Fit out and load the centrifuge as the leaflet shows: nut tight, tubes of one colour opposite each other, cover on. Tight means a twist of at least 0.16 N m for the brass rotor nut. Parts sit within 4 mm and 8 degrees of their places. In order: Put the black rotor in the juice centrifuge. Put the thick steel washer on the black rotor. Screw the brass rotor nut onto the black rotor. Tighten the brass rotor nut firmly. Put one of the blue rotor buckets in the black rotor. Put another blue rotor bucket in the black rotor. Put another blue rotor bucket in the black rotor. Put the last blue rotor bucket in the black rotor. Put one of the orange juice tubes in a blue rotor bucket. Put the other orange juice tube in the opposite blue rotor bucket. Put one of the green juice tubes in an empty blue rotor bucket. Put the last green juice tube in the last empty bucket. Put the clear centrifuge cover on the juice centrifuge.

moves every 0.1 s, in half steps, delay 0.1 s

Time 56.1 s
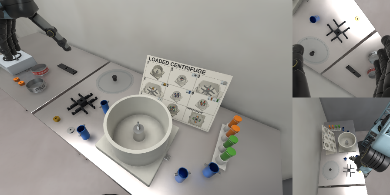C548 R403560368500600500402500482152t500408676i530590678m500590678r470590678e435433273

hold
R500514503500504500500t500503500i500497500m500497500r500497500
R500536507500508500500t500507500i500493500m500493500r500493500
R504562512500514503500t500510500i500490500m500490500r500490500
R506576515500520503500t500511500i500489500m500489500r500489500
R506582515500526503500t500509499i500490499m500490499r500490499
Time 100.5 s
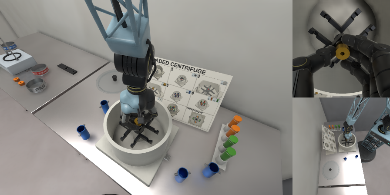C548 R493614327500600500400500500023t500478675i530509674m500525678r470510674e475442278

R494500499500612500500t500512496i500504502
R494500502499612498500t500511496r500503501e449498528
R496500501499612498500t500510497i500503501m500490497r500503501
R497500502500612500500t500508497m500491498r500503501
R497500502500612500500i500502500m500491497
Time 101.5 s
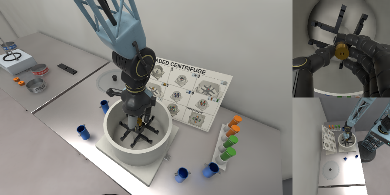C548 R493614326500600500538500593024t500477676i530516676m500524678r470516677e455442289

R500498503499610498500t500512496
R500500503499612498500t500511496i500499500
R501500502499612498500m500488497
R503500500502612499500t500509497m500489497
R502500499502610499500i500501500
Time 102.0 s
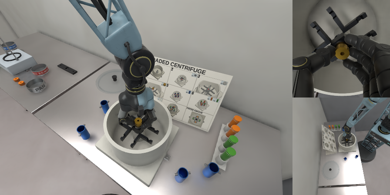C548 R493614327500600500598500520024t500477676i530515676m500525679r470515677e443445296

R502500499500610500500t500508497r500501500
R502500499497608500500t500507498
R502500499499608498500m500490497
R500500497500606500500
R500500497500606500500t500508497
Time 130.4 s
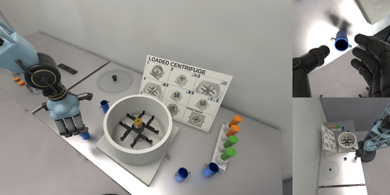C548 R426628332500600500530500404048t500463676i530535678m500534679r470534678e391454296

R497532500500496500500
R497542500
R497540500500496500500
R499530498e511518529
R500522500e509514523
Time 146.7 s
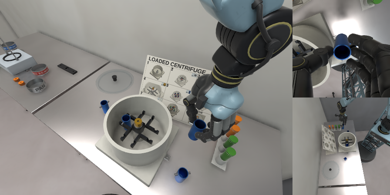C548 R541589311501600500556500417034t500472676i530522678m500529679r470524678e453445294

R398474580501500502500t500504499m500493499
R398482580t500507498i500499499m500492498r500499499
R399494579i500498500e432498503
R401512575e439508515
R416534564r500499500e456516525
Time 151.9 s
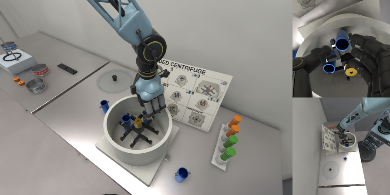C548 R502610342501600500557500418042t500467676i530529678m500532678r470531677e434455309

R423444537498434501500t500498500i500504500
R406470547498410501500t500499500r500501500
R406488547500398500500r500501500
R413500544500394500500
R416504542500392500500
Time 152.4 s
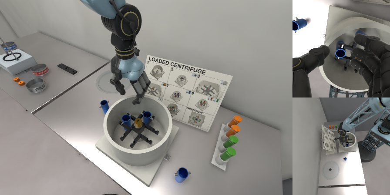C548 R482599352501600500596499472048t500463676i530534678m500534678r470534678e427445297

R418510540498394501500
R420512539500394503500
R418518540500394503500
R414528541501394502500
R409550545501402502500
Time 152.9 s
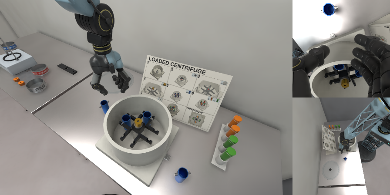C548 R461603362500600500579500561048t500463676i530535678m500534678r470534678e428445296

R409572545501414502500
R429590535501440502500
R455592520501464502500
R480576507501484502500e498544551
R491554502e499532536
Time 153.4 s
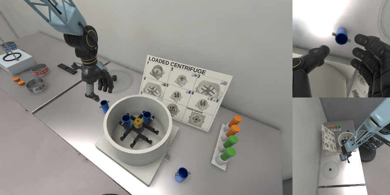C548 R444622371500600500532500595048t500463676i530535678m500534678r470534678e427454309

R497528500
hold
hold
hold
hold
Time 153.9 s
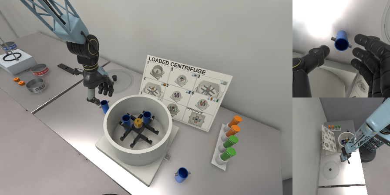C548 R443627371500600500532500595048t500463676i530535678m500534678r470534678e427459313

R503522500
R503542500500498500500
R503548500
R503538500500496500500
R502526499
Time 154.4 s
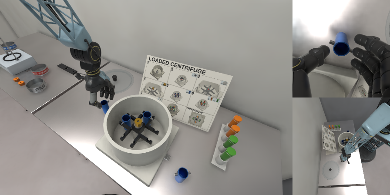C548 R444635371500600500531500595048t500463676i530535678m500534678r470534678e428463318

R500518500
R500508500
R500502500
hold
Rt500502500i500499500m500498500r500498500
Rt500505500i500495500m500495500r500495500
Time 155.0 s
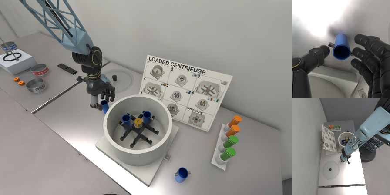C548 R444638371500600500530500595048t500463676i530535678m500534678r470534678e429466320

hold
Rt500505500i500495500m500495500r500495500
Rt500505500i500495500m500495500r500495500
Rt500505500i500495500m500495500
Rt500505498i500498499m500497499r500498499
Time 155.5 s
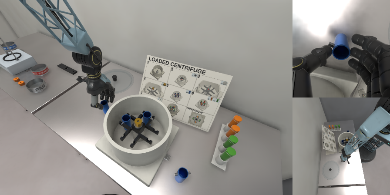C548 R444638371500600500530500595036t500469676i530528678m500529678r470527678e429466320

Rt500515495i500494498m500492497r500494498
R500498500t500524491i500490497m500487496r500489497
R500488500t500520493i500492498r500491498
R500476500i500494498m500482495r500493498
R500454500t500510497i500498500m500483496r500498500
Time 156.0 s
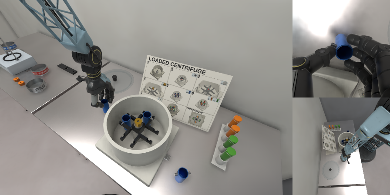C548 R444636371500600500530500595032t500478674i530518675m500533679r470517675e429465320

R500438500t500505499i500501501m500484497r500501501
R500436500t500502500i500504502m500486497r500504502
R502450499t500501500i500505502m500488498r500505502
R502474499t500501500i500505502m500490498r500505501
Rt500501500
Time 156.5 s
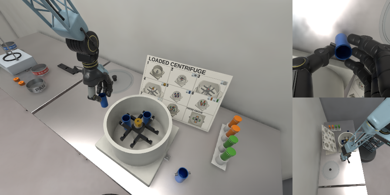C548 R444623371500600500530500595033t500474675i530521677m500531679r470520677e428457311

Rt500501500i500503501m500492498r500503501
R500500500m500493498
Rt500501499i500502500
R500486500m500495499r500501500
R500462500r500501500
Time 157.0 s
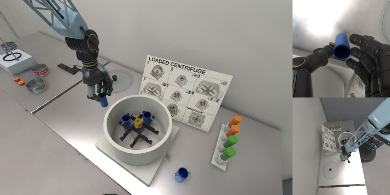C548 R444623371500600500530500595034t500472676i530525678m500529679r470523678e428456311

R506428495m500494499
R513398488500498500500t500506499i500498500m500492498r500499500
R528382477502496499500t500508498i500497499m500491498r500497499
R544382465500496497500t500509498
R562394449499496498500t500507498m500492498
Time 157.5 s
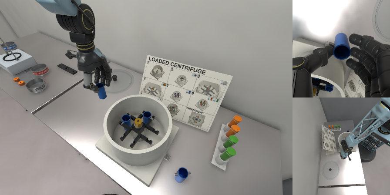C548 R448601368500600501528499596033t500472676i530523677m500529679r470522678e428445297

R575412437499496498500t500505499i500501500m500493498r500501500
R589434425500494500500t500503499
R597456416t500502499m500494498
R603476414499496498500i500502501
R603492414499496498500
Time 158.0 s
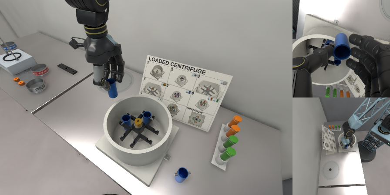C548 R468583350500600502525498597034t500472676i530523677m500529679r470522677e436433274

R602502413499494498500t500505499i500500501m500492498
R604512411t500507499i500498500r500499500
R605518413499496498500t500507498i500498499
R602524415
R590532424499498498500t500505499m500493498
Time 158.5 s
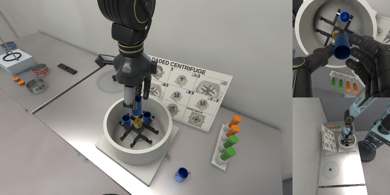C548 R494585328501600502520497598033t500472676i530523677m500529679r470522677e445430265

R571540441t500503499i500502500r500501500
R543544461499498498500m500494498
R520542480t500502500i500502501
R505534494t500503499
R500526500t500505499i500499500m500492498
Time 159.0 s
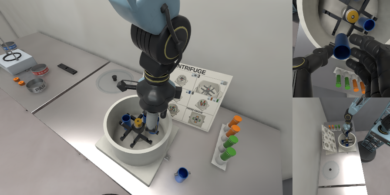C548 R507595316501600502519498598034t500471676i530524678m500529678r470523677e454433269

R498516501502500499500
hold
Rm500493499
Rt500504499
Ri500501500m500494499
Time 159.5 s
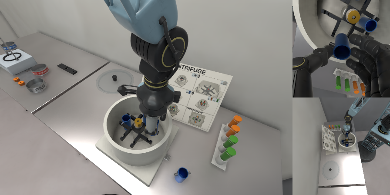C548 R507598316502600503519497598034t500472676i530523677m500529679r470523677e456434272

R500502500t500503499
R498514501498502501500r500501500
R498526501496504501500
R500528503t500503499
R501522502
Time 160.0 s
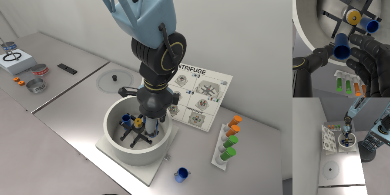C548 R507602317501600501521499598034t500472676i530524677m500529679r470523677e457436275

R499518498t500504499m500493498
R499518498i500499500r500499500
R500520500t500505499m500492498
R500522500
R500528500m500493498
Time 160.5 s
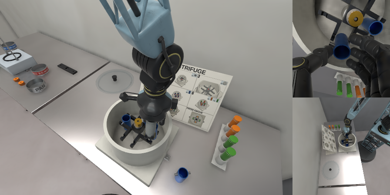C548 R507607317501600501521499598034t500472676i530524677m500529679r470523677e459438279

R500534500
R500538500t500503499i500501500m500494498
R500536500r500501500
R500530500
R500524500e514514519
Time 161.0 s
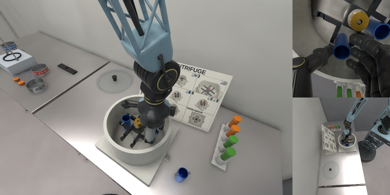C548 R507616317501600500521499598034t500471676i530524677m500529679r470523677e465443285

R500520500t500505498m500493498e511512515
R500516500t500506498i500499500r500499500e510510510
R499510498e508506504
R500502500t500507498i500499500m500492498r500498500e503502500
Ri500499500m500491498
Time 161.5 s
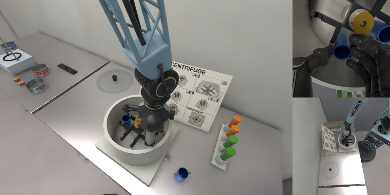C548 R507620317501600501521499598033t500472676i530524677m500529679r470523677e468445289

hold
Rm500492498
Rt500503499m500496499
R502500499t500499500m500499500
Ri500501500m500501500r500501500
Rt500499500i500502500r500502500
Rt500499500m500501500
Rt500499500i500503500m500502500r500503500
Rt500498500
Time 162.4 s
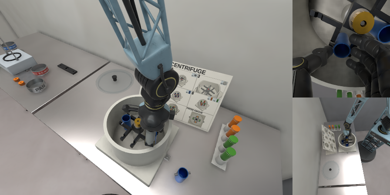C548 R507620317501600501521499598036t500471676i530524677m500530679r470523677e468445288

Rm500503500
hold
Ri500501500
R502498499
R499494498m500499500
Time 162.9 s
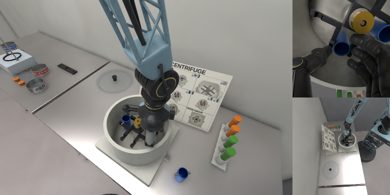C548 R507620317501600501521499598041t500469676i530526677m500533679r470525677e468445288

R499486498i500501500r500502500
R500472500i500502501m500497500r500503501
R502448499500496500500t500497500i500505501m500501500r500507501
R502416496500492500500t500495500i500507501m500503500r500508501
R516400478500476500500t500495500i500506500
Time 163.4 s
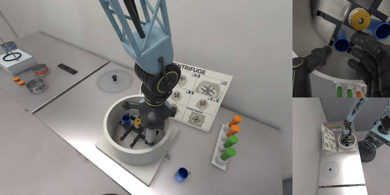C548 R508614317501600501520499598040t500468676i530528678m500531679r470528678e464442284

R541406455498452501500i500504500r500504500
R563432437498436501500
R571458431498428501500
R568478430498428501500
R563500434497428500500
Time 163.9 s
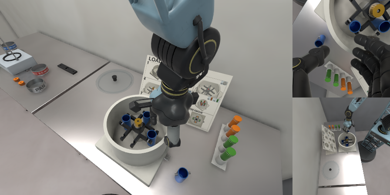C548 R518595305501600502479498598048t500464676i530534678m500535679r470534678e461433264

R558524440497430500500
R553542444497430500500
R544564452499428498500
R535588460499424498500
R523606471499428498500
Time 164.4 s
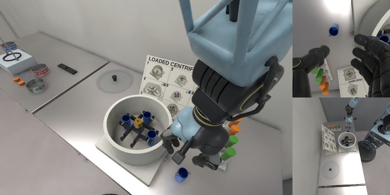C548 R532601290500600500425499567048t500463676i530534678m500535679r470534678e476436260

R515606484499440498500
R508592491502460499500e580552528
R502568496502480499500e556540526
R499542498e533526518
R498518501e513512508
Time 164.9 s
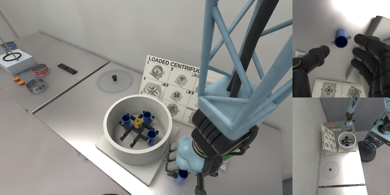C548 R536625286499600500404499528048t500463676i530534678m500535679r470534678e498448266

hold
hold
R500498500500500500500
R500502500
R502518499500502500500
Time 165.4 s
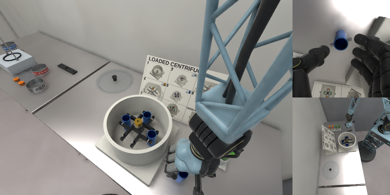C548 R536627286500600500404500527048t500463676i530534678m500535679r470534678e500450267

R503536498500504500500
R503544498500506500500
R502538499500506500500
R499526498
R500518500
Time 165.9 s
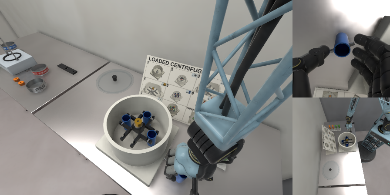C548 R536636285500600500405500531048t500463676i530534678m500535679r470534678e506455270

R500510500
hold
hold
Rt500502500i500498500m500497500r500498500
Rt500505500i500495500m500494500r500495500
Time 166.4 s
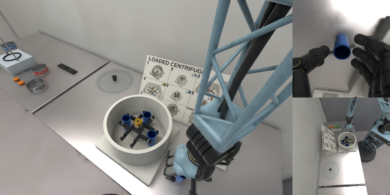C548 R536637285500600500405500531048t500463676i530534678m500535679r470534678e507457271

Rr500494500
Rt500505500i500495500m500494500r500494500
Rt500505500i500495500m500495499r500494500
Rt500503499i500499499m500497499r500498499
Rt500510497i500496499m500494498r500496499
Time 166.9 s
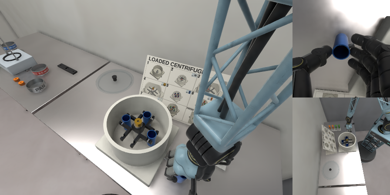C548 R536637285500600500405500531036t500469676i530527678m500528679r470527678e507457270

Rt500516495i500493498m500490497r500493498
Rt500518494i500492498m500488497r500492498
Ri500493498m500486496r500493498
Rt500512496i500496499m500484496
R500490500t500507498i500499500m500486497r500499500
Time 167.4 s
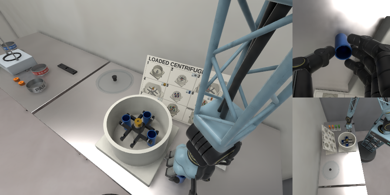C548 R536637285500600500405500531032t500476674i530519676m500531679r470518676e507457270

R500478500t500501500i500503502m500489498r500504502
R500454500t500499501i500505502m500491498r500505502
R498438501i500505502r500505502
R498434501t500501500
R497448500
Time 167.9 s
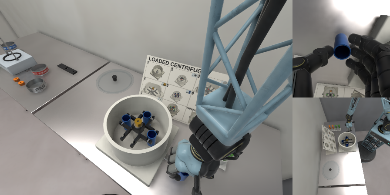C548 R536628286500600500405500531034t500472676i530523678m500529679r470522678e501451267

R500470500r500501500
hold
hold
R500500500
Rt500504499m500492498
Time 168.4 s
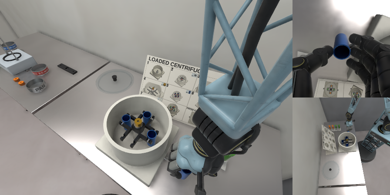C548 R536622286500600500405500531034t500472676i530524678m500529679r470524678e496447264

R500486500500502500500r500499500
R500464500500506500500
R496432501500512500500
R486400505500518500500e410446472
R475380513500526500500
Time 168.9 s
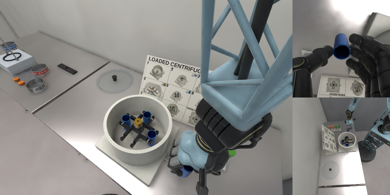C548 R536613286500600500407500536034t500472676i530524678m500529679r470523678e490443262

R458374524500532500500m500493499
R438384531500536503500r500501500
R413408544500538503500t500503500
R391438555500540503500
R376470561500538503500t500502499m500494498
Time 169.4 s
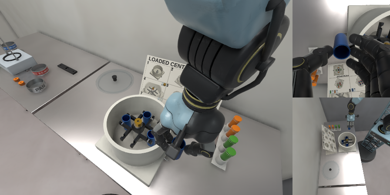C548 R521586293500600501422500562034t500471676i530524678m500528679r470523678e461429251

R375496562501536502500i500501500
R375520562501534502500t500502499m500495498r500501500
R384536558501528502500t500503499
R402548549501520504500t500506499i500499500m500494499r500499500
R430552534502512503500t500508498i500498499m500492498r500497499
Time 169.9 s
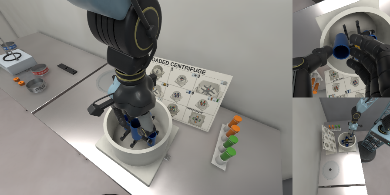C548 R490588309501600501442500582034t500470676i530525678m500528679r470524678e449427250

R463550517t500509498i500497499
R486542505501502502500t500507498
R500532500t500505499i500499500m500492498r500500501
R502520499t500503499i500501500m500493498r500501500
R500508500t500502499
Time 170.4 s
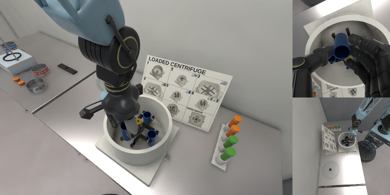C548 R484599312499600501446499584033t500472676i530522677m500528679r470522678e452430261

Rm500494498r500502500
R500500500i500502501
Rt500504499i500500501m500493498r500501500
Rt500507498i500499500m500492498r500498500
R498510501t500508498i500498499m500491498
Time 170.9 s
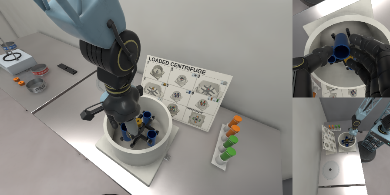C548 R484599312499600502446498584034t500471676i530524678m500528679r470524677e453430262

R498524501500500497500
R498530501t500506498m500492498
R498524501t500505499m500492498
R499518498t500503499i500501500m500493498r500501500
R502520499
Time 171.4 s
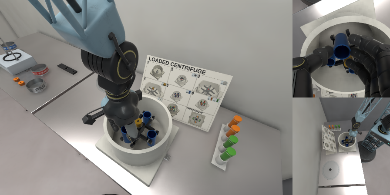C548 R483605312500600502446499584033t500472676i530522677m500528679r470521677e455432267

R500526500t500502499r500502500
R500532500t500503499
R500538500t500505499m500492498r500501500
R500542500t500507498i500499500m500491498r500499500
R500538500t500508498r500498500
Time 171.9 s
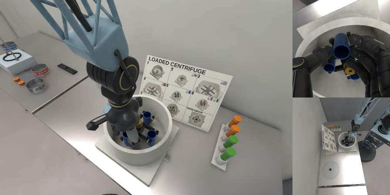C548 R484613312500600502446499584033t500471676i530523677m500528679r470523677e459436274

R499532498
R499524498m500492498
R500518500t500505499
R500510500t500504499i500501501m500492498r500501500
Rt500503499m500493498
